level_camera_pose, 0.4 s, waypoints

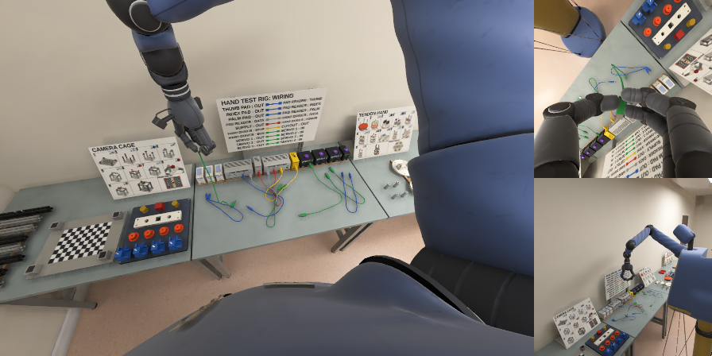R -215 397 425, 0 100 0, -78 0 63, 3, tips 0 -16 160, 15 6 158, -15 13 161. Base. Head -12 52. Camera 878, 0 79 61, 100 0 0
R446599356500600500422500563003t500500500i500500500m500500500 B500500500 E500500

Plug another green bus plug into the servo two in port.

R447580356500600500429500570000t500506496m500490494
